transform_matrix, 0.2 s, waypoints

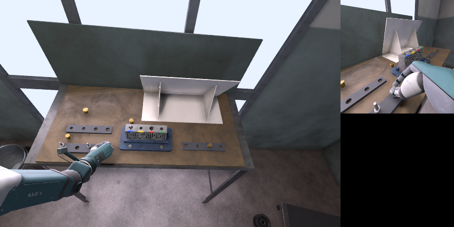R 577 -141 921, 63 33 -70, 46 -89 0, 0, tips 15 39 125, 16 57 126, 6 44 74. Base. Camera 230 -362 1638, 59 -8 -80, -1 -100 9
matrix: 0.625 0.462 0.629 0.577 0.324 -0.887 0.329 -0.141 0.710 -0.002 -0.704 0.921; gripper: 0.000; thumb: 0.015 0.039 0.125; index: 0.016 0.057 0.126; middle: 0.006 0.044 0.074
base: 0.000 0.000 0.000

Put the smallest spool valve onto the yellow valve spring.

matrix: 0.631 0.456 0.628 0.576 0.320 -0.890 0.324 -0.141 0.707 -0.004 -0.707 0.921; thumb: 0.016 0.048 0.121; index: 0.018 0.048 0.122; middle: 0.006 0.044 0.071
